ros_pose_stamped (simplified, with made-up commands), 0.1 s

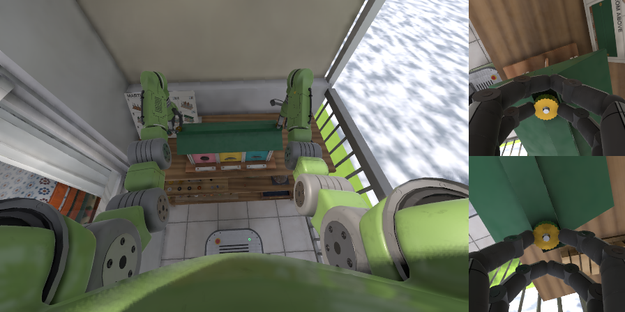R 642 -283 267, 0 0 -100, 94 -34 0, 22, tips 17 -19 146, 18 19 146, -18 5 141, -18 -5 141. L 654 274 266, 0 0 -100, 94 -34 0, 0, tips 19 8 142, 18 -3 140, -18 -20 146, -18 19 146. Base. Camera 103 -3 892, 50 -3 -87, -5 -100 0
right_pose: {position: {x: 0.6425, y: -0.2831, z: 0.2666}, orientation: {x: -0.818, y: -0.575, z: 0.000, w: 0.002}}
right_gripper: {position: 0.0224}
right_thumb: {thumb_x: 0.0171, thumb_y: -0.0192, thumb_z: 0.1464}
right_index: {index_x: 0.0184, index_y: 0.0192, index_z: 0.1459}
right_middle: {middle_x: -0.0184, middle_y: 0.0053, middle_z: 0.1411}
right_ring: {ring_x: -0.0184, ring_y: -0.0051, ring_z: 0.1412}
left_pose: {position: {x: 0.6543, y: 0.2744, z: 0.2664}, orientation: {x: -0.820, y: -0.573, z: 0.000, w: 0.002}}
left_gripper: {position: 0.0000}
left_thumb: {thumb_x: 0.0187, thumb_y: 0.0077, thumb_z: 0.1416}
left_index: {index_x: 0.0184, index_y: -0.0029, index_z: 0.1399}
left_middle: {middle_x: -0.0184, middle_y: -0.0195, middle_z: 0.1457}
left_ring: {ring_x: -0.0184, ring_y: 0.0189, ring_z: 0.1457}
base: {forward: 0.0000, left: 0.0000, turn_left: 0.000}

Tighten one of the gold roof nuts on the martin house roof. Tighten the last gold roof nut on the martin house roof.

right_pose: {position: {x: 0.6421, y: -0.2832, z: 0.2673}, orientation: {x: -0.828, y: -0.561, z: 0.001, w: 0.001}}
right_gripper: {position: 0.0074}
right_thumb: {thumb_x: 0.0180, thumb_y: 0.0066, thumb_z: 0.1350}
right_index: {index_x: 0.0184, index_y: -0.0144, index_z: 0.1295}
right_middle: {middle_x: -0.0184, middle_y: -0.0125, middle_z: 0.1313}
right_ring: {ring_x: -0.0184, ring_y: 0.0128, ring_z: 0.1314}
left_pose: {position: {x: 0.6550, y: 0.2739, z: 0.2675}, orientation: {x: -0.826, y: -0.563, z: 0.000, w: 0.002}}
left_thumb: {thumb_x: 0.0187, thumb_y: -0.0020, thumb_z: 0.1360}
left_index: {index_x: 0.0184, index_y: 0.0110, index_z: 0.1320}
left_middle: {middle_x: -0.0184, middle_y: 0.0127, middle_z: 0.1292}
left_ring: {ring_x: -0.0184, ring_y: -0.0131, ring_z: 0.1291}
base: {forward: 0.0000, left: 0.0002, turn_left: 0.000}
